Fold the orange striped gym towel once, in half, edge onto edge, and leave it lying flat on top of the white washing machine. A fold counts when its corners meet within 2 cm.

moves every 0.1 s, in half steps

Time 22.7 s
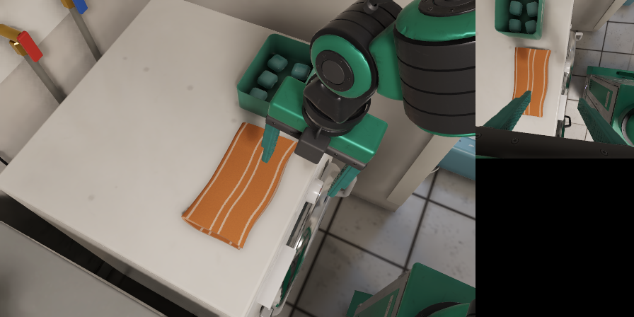C562 R518638316490599506587511451100e597526245

hold
hold
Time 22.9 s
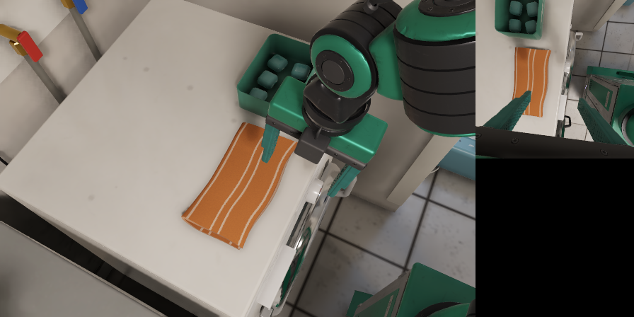C562 R518638316490599506587511451100e597526245

hold
hold
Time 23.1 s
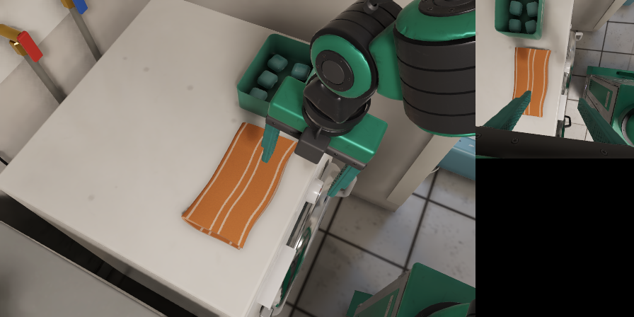C562 R518638316490599506587511451100e597526245

hold
hold
